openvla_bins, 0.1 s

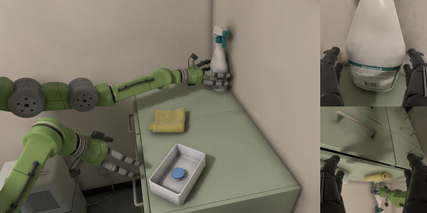R -126 154 755, 55 32 77, -67 -38 64, 126, tips 18 -74 147, 18 74 147, -18 74 147, -18 -74 147. L 245 -148 1028, 94 -14 31, 34 53 -78, 126, tips 19 74 147, 18 -74 147, -18 -74 146, -18 74 147. Camera 556, -11 -80 -59

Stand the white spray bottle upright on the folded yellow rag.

128 128 128 128 128 128 255 128 128 128 128 128 128 128 128 128 128 128 128 128 128 128 128 128 128 255 128 126 128 128 130 128 128 130 128 128 126 129
